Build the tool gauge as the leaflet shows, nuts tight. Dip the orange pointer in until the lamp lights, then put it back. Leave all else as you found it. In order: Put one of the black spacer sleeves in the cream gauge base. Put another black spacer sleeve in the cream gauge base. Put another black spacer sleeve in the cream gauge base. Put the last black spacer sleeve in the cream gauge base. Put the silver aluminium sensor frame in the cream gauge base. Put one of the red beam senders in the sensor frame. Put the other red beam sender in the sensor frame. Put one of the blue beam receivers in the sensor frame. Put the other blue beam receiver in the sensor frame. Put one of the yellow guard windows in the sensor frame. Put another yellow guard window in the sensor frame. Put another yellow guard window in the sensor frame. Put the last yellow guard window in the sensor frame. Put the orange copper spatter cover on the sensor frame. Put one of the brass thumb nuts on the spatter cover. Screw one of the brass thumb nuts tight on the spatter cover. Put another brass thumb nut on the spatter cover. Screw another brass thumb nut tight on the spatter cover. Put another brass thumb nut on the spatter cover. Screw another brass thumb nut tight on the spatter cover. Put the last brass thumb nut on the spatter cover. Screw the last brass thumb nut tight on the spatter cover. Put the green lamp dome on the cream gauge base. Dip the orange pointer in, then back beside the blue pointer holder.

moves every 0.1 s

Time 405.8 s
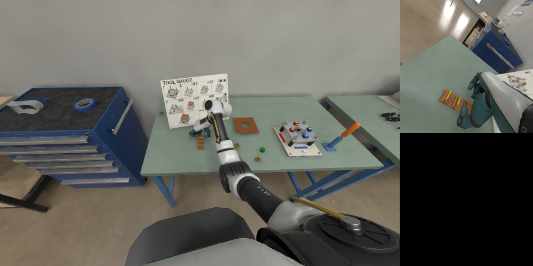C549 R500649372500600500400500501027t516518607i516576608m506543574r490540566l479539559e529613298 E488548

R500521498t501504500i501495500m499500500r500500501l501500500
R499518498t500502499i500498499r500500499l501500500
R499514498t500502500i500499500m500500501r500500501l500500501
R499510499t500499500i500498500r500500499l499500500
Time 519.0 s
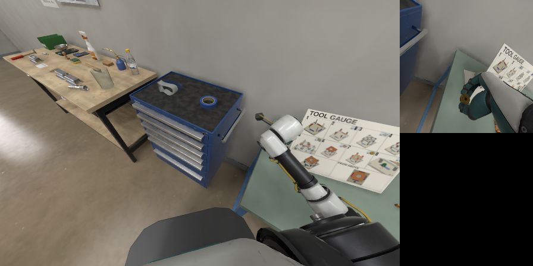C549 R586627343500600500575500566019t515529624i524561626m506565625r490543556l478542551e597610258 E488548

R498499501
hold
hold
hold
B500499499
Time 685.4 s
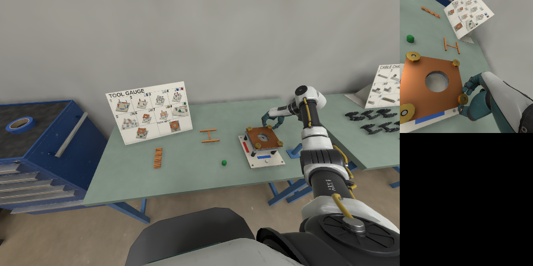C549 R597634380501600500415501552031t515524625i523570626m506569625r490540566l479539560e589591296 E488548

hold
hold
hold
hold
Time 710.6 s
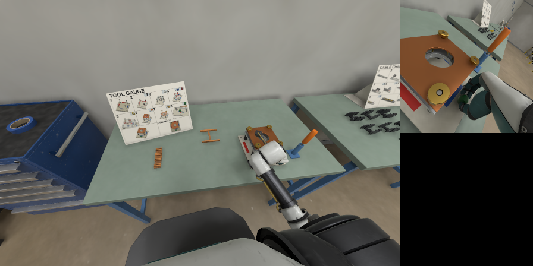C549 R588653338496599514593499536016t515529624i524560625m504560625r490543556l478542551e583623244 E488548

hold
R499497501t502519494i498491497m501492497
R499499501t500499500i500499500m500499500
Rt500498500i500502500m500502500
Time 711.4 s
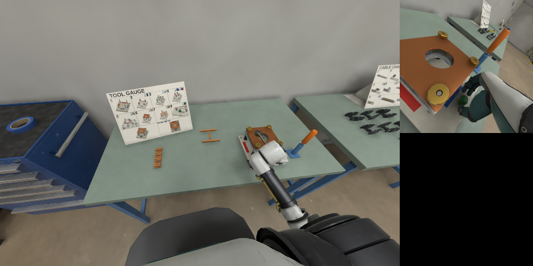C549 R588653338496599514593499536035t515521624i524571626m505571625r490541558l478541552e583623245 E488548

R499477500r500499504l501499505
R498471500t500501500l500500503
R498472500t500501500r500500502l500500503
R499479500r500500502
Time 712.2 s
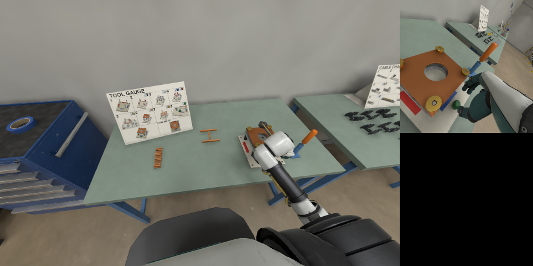C549 R588640338496599514593499536037t515521624i524573626m506572625r490540565l479540558e590617249 E488548

Rl500499501
hold
R498492500t500496500i499505500m500505500
R498480500
R499470501
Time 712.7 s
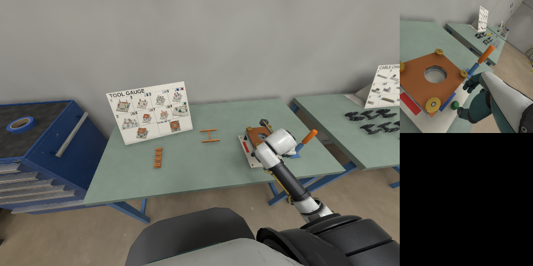C549 R588635338496599514593499536044t515518624i523577626m506576625r490540566l478539559e592616250 E488548

R499467501i500501500
R498471500
R498479500
R498488500
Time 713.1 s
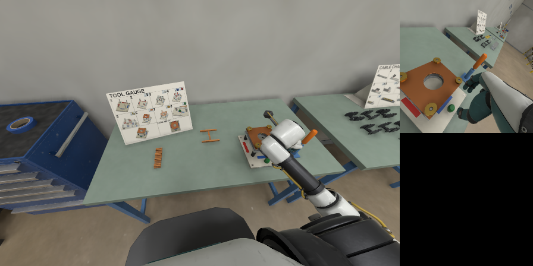C549 R588625338496599514593498536045t515517624i523577626m506577625r490540566l478539559e601607254 E488548

hold
hold
hold
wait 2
R497499502
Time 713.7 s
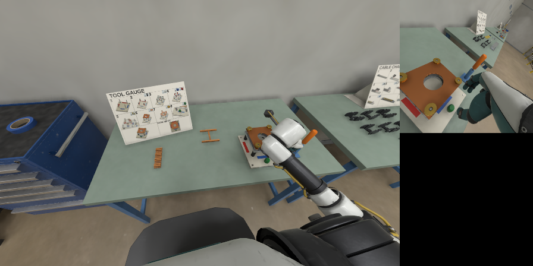C549 R588625338496599514593499536045t515517624i523577626m506577625r490540566l478539559e602606255 E488548

hold
hold
hold
B499500499
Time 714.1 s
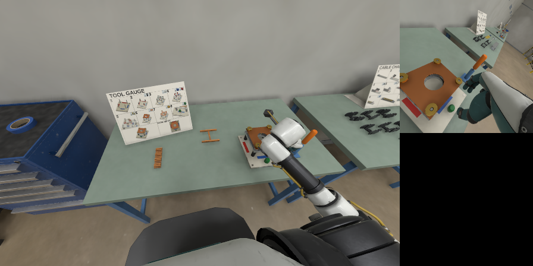C549 R588625338496599514593499536045t515517624i523577626m506577625r490540566l478539559e600607255 E488548

B490500490
B476501473
B462501458
B455502452
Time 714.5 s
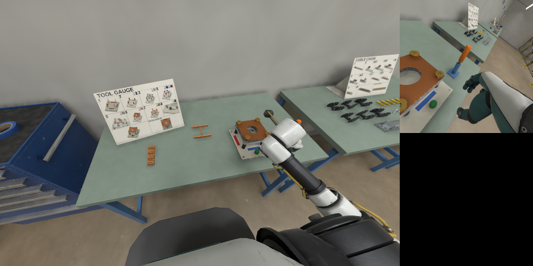C549 R588625337496599514593499536045t515517624i523577626m506577625r490540566l478539559e601606257 E488548

B456502454
B467501465
B484500482
hold
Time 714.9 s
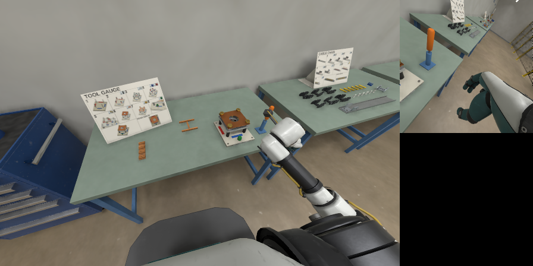C548 R588624340496599515593499537045t515517624i523577626m506577625r490540566l478539559e599608260 E488548

hold
hold
hold
hold
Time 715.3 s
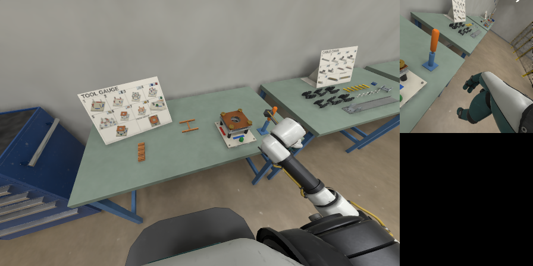C549 R588625338496599514593499536045t515517624i523577626m506577625r490540566l478539559e601607254 E488548

hold
hold
hold
hold
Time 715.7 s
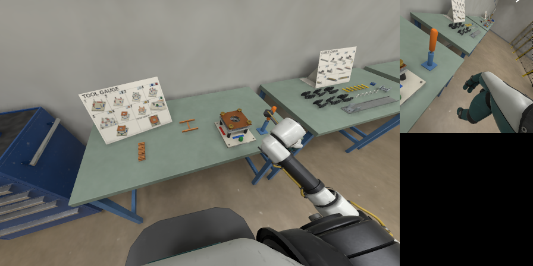C549 R588625338496599514593499536045t515517624i523577626m506577625r490540566l478539559e600607255 E488548

hold
R501494513499497499500
R504489526499493498500
R506483541498489498500
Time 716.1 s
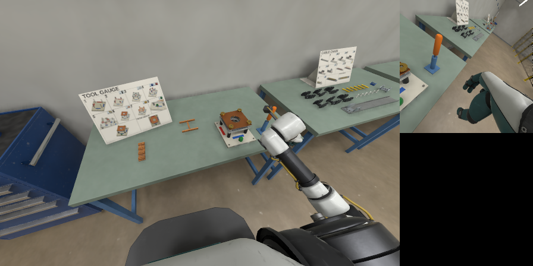C549 R589622345496599513591498542045t515517624i523577626m506577625r490540566l478539559e598609260 E488548

R508480550497486497500
R509478555497485497500
R510479554497485497500
R511478554497485497500
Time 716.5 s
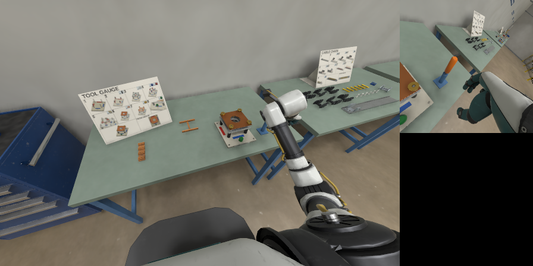C549 R594614366497600506580498560045t515517624i523577626m506577625r490540566l478539559e587610278 E488548

R511478553498484497500
R510478553498484498500
R510478551498485498500
R509480546498487498500
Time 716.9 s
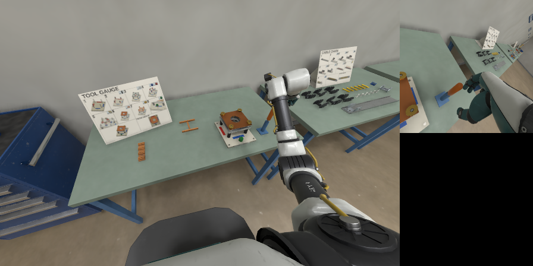C549 R599606387499600501565500576045t515517624i523577626m506577625r490540566l478539559e577602298 E488548

R507485538498489498500
R504496523
R502506508501498499500
R501507500501499499500
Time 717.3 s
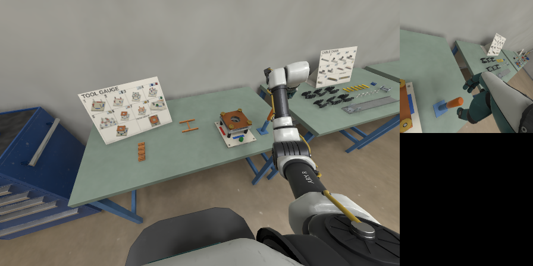C549 R601606396500600499559501581045t515517624i523577626m506577625r490540566l478539559e571594306 E488548

hold
hold
hold
hold
hold
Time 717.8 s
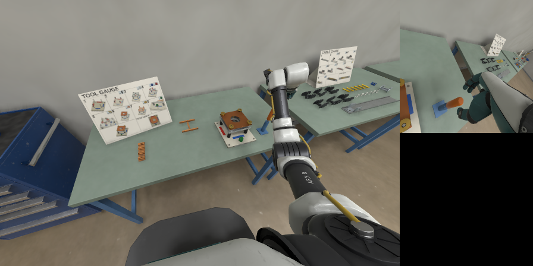C549 R601606396500600500558500581045t515517624i523577626m506577625r490540566l478539559e571595306 E488548

R499498498
R500497496
hold
hold
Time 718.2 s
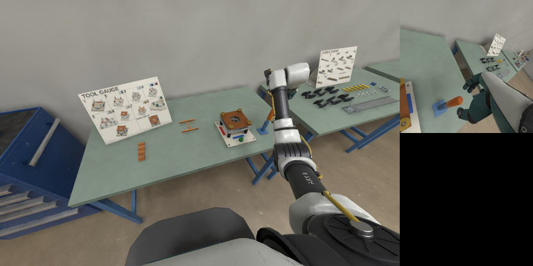C549 R601606395500600500558500581045t515517624i523577626m506577625r490540566l478539559e572595306 E488548

hold
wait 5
R501506499t500504500i500495500m500495500
R502514499501501500500t501509499i500495499m500496499r500500499
R501519499t500504500i500496500m500496500r500500501
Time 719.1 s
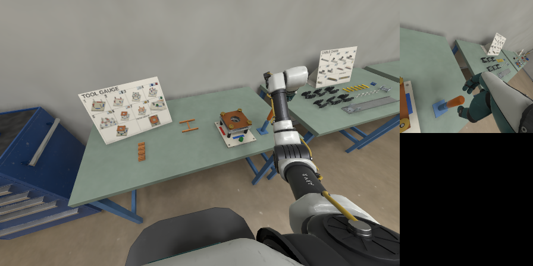C549 R602610396500600500559500581036t515522624i523573625m506573625r490540566l478539559e572596305 E488548

R500518499t501511498i500494499m500495499r500500499l501500499
R499514499t500498500i500501500m500501500r500500501l501500500
R499508498500500500500i500501500m500501500
R499502498m500502501l500500501
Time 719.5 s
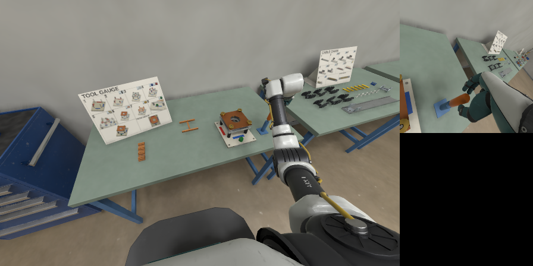C549 R602616395500600500559500581035t515522624i524572625m506573625r490540566l479539559e572599303 E488548

R499499499t500498501
R499498499
Rr500500499
hold
Rt500511500i500489500m500489500
Rt500505499i500499500m500498499l500500499
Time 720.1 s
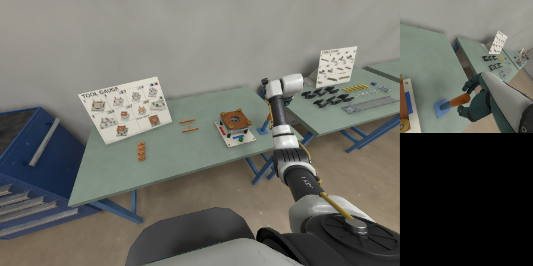C549 R602616396500600500559500581031t515524625i524570625m506570626r490540566l479539560e572599303 E488548

Rt500504500i500497500m500496500l500500499
Ri500499500m500499500l501500500
Rt500506499i500495499m500495499r500500499l500500499
Rt501511497i499493499m500494498r500500497l500500498
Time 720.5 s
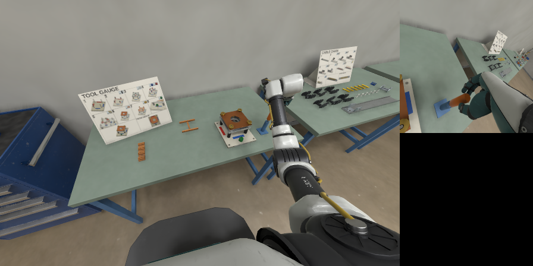C549 R602616396500600500559500581022t515529624i524565625m506565625r490540566l479539559e572599303 E488548

Rt500501500i500499500m501500500r500500501l500500501
Rt500504499i500499500m500498500r500500501l500500501
Rt500509498i500496499m500496499r500501498l500501498
Rt501513496i499495498m499494498r500500497l501500497
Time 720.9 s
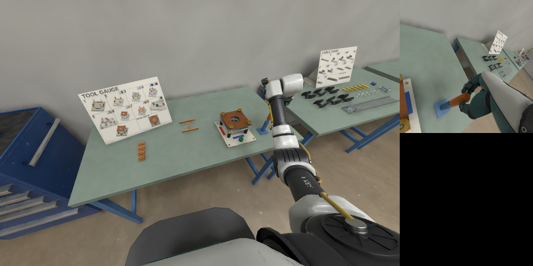C549 R602616396500600500559500581018t515531624i524564625m506564625r490540565l479539558e572599303 E488548

R499492499r500500497l501501497
R499483499i499494499m500494498r500500497l501501498
R500473499l500500498
R500469498r500500497l500500498
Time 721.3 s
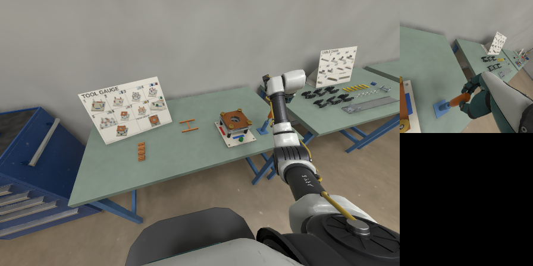C549 R602611396500600500559500581016t516532624i524564625m506564625r490540561l479540555e572597304 E488548

R499468498i499494498l500500498
R498470498r500501497l500501498
R499470498
R499469499
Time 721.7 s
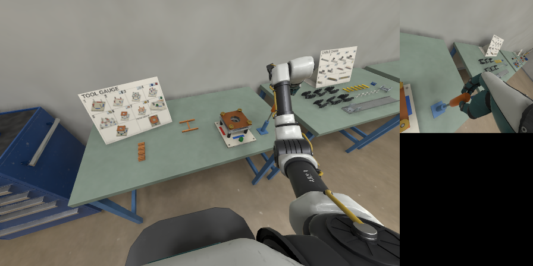C549 R602599395500600500559500581016t516532624i524563625m506563625r490541558l479541552e572592308 E488548

R494468499t500512497r499501499l500501498
R483467500500498500500
R468472500500497500500
R453481501500496500500r500501499
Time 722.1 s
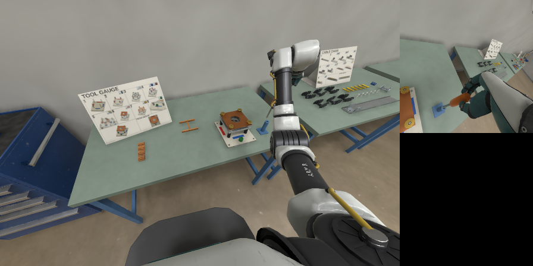C549 R596588396500600500557500582016t515532624i524563625m506564625r490542557l478542551e567587313 E488548

R444490502499496500500
R441493503499496500500
R442492503500496500500
R443493502500495500500
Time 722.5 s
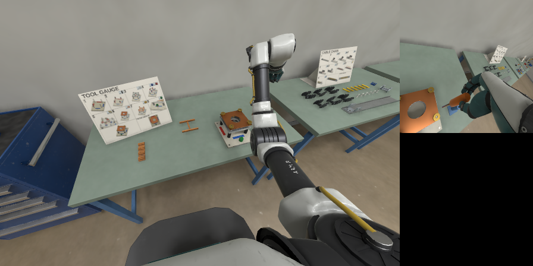C549 R576585397500600500553500585016t515532624i524563625m506564625r490543556l478542550e551587316 E488548

R447494502500495500500
R454495502500496500500
R466499501
R483507499500499500500
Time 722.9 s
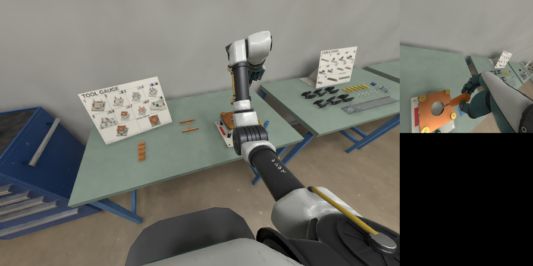C549 R555584399500600500548500588016t515532624i524563625m506564625r490543556l478542550e538587317 E488548

R495509499
hold
hold
hold
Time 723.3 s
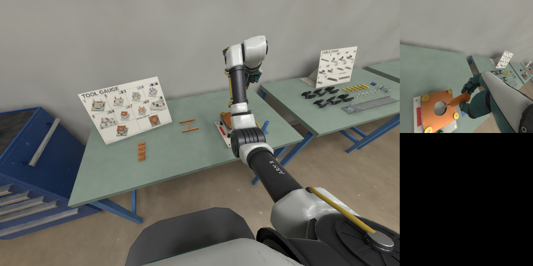C549 R554587399500600500548500588016t515532624i524563625m506564625r490543556l478542550e537589317 E488548

R498497498
hold
hold
R499507500
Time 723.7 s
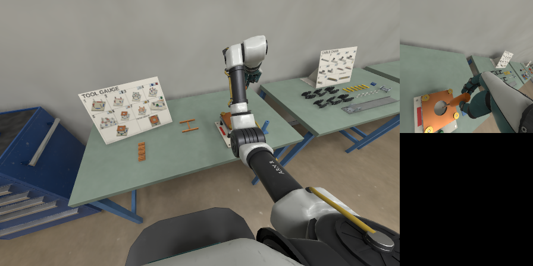C549 R554586399500600500548500588016t515532624i524563625m506564625r490543556l478542550e537589317 E488548

R499516500
R499519500
R499516500
R499514499
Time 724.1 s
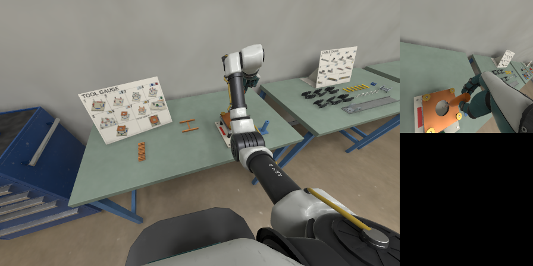C549 R553594400500600500548500588016t515532624i524563625m506564625r490543556l478542550e538593314 E488548

R499513498
R499510498
R499508499
R499504499
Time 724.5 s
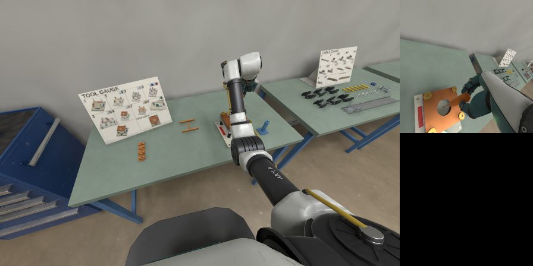C549 R553599400500600500548500588016t515532624i524563625m506564625r490543556l478542550e538596313 E488548

hold
hold
hold
hold
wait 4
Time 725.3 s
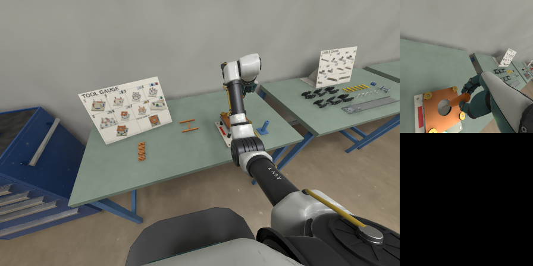C549 R553600400500600500548500588016t515532624i524563625m506564625r490543556l478542550e538596312 E488548

R499484499
R501469498
R507460498
R517463497500501500500
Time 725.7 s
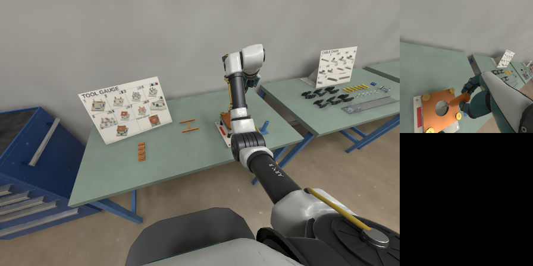C549 R555591400500600500548500588016t515532624i524563625m506564625r490543556l478542550e539591315 E488548

R535477496500503500500
R550493495500504500500
R558503494500505500500
R558504493501505500500
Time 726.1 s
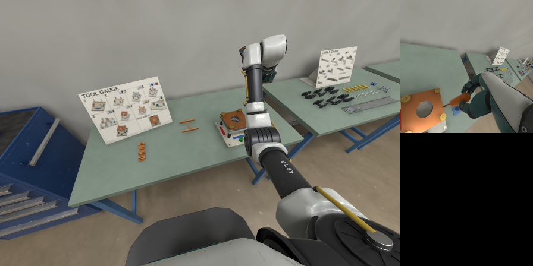C549 R573586398500600500552500585016t515532624i524563625m506564625r490543556l478542550e551588316 E488548

R558504493501505500500m499493497
R555503494501504500500
R550503494500504500500
R541504495500504499500
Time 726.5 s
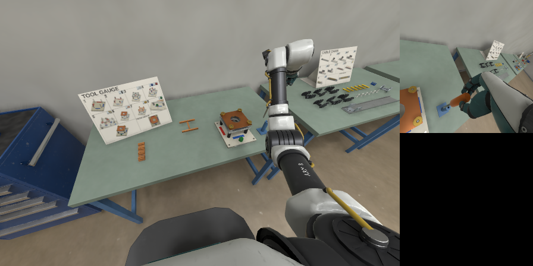C549 R595589396499600500557500582016t515532624i523563625m505563625r490543556l478542550e567587313 E488548

R525508496
R509510498
R501506499
R499501499
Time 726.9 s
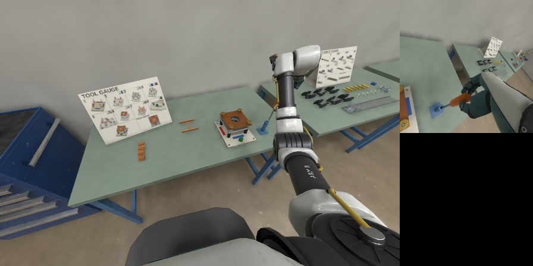C549 R602593396500600500559500581016t515532624i523563625m505563625r490543556l478542550e571588310 E488548

R499498498
hold
hold
hold
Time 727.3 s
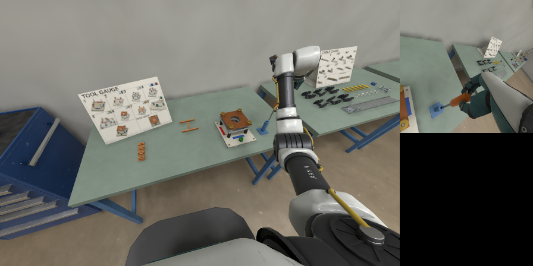C549 R602593396500600500559500581016t515532624i523563625m505563625r490543556l478542550e571588310 E488548

hold
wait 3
R496499499
R494501499
R494503499
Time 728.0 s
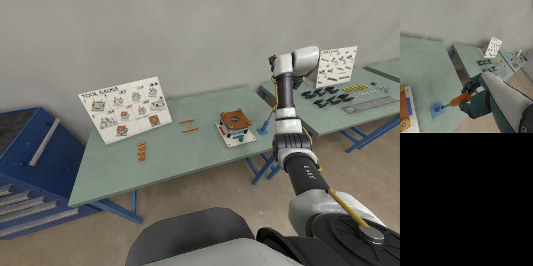C549 R601594396500600500559500581016t515532624i523563625m505563625r490543556l478542550e570589310 E488548

R496504499
R497504498
R498504498
R499504498
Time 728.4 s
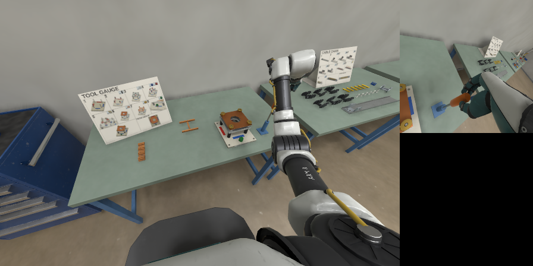C549 R600596396500600500559500581016t515532624i523563625m505563625r490543556l478542550e570590309 E488548

R499503499
hold
R499499499
hold
hold
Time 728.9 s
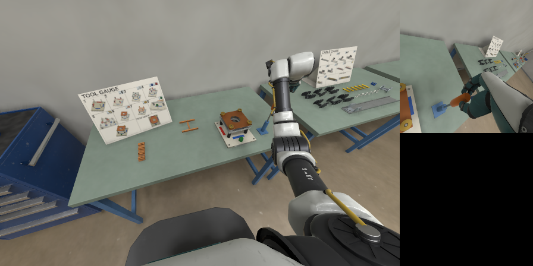C549 R600598396500600500559500581016t515532624i523563625m505563624r490543556l478542550e570591309 E488548

hold
R500508497
R500518497501500501500t499511496m501494498
R500527497
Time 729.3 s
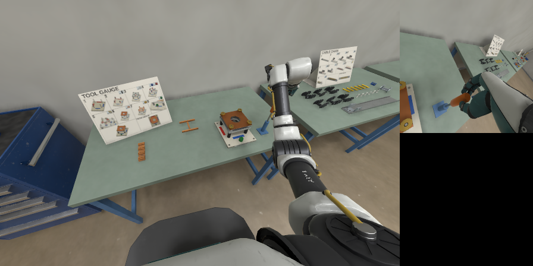C549 R600603396500600501559500581016t515532624i523563625m506563625r490543556l478542550e571593307 E488548

R500527497
R500527497501500500500
R499523497502500501500
R499516497
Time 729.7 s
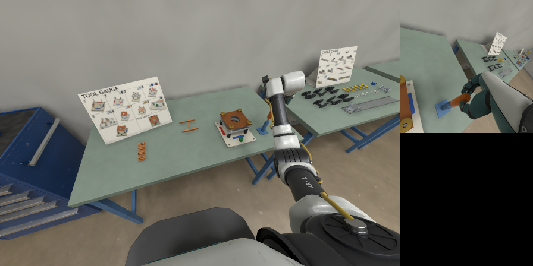C549 R601614395499600502559499581017t514531624i523563625m507563625r490543556l478542550e573599302 E488548

R499509498
R499503499
R499500499t501512497
hold
hold
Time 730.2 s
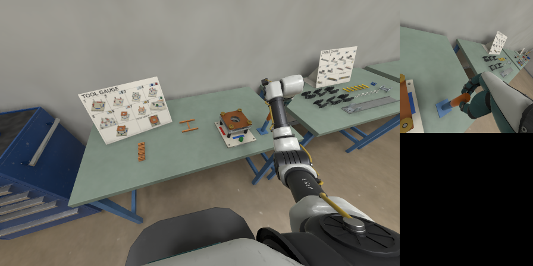C549 R601616395498600502559499581016t514532624i523563625m507563625r490543556l478542550e573600301 E488548

Rt501506498i500497499m500497499
R499497498t500500499i500499500m500499500
R499496498t500498500i500502500m500502500
R499494499t500496500i500505500m500505500
R499485499t500490500i500511500m500511500r500499502l500499501
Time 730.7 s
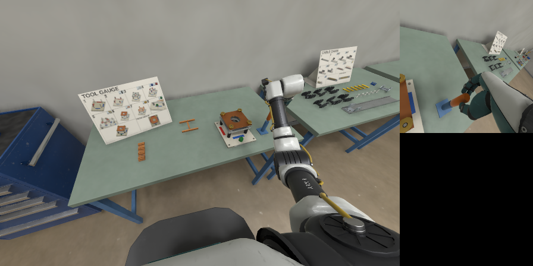C549 R601615395498600502559499581022t515529624i524565625m507566625r490543556l478542550e573600301 E488548

R499474498t500485500i500514500m500514500r500497503l501498505
R499464498499500499500t500489500r500498506l500499504
R499459499i500505500r500499504l501498504
R499461499499500499500r500500503l500499504
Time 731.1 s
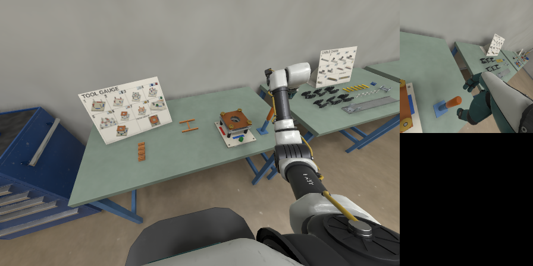C549 R601603395499600502559499581049t514515624i524579625m507579625r490540561l478540555e572595306 E488548

R499469498r500500502l501499504
R499479498499500500500r500500502l500500503
R499486499499500500500r500500502
R499493499r500500502
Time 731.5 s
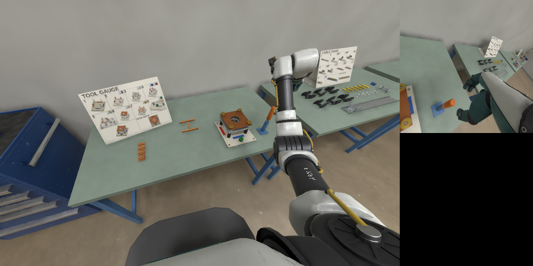C549 R601594395499600500559500581050t514515624i524579625m507580625r490540564l478539559e571590309 E488548

R499496499r500500502
hold
hold
hold
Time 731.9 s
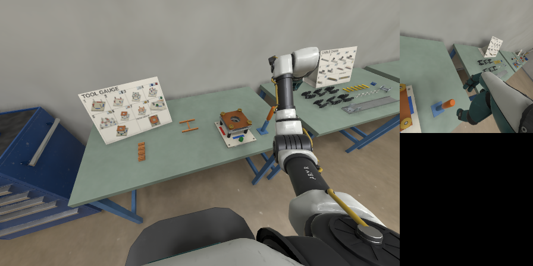C549 R601594395499600500559500581050t514515624i524579625m507580625r490540566l478539559e571589310 E488548

hold
hold
hold
hold
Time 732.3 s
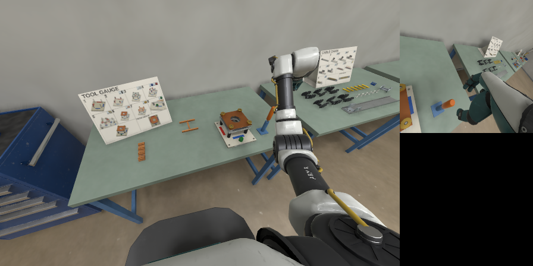C549 R601594395500600500559500581050t514515624i524579625m507580625r490540566l478539559e571589310 E488548

hold
hold
hold
hold
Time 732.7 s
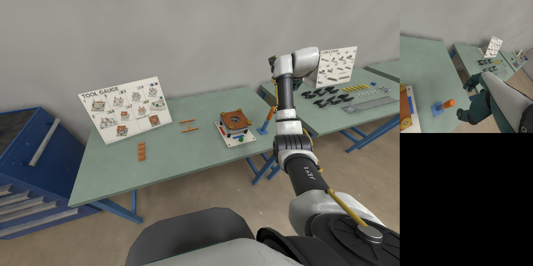C549 R601594395500600500559500581050t514515624i524579625m507580625r490540566l478539559e571589310 E488548

hold
hold
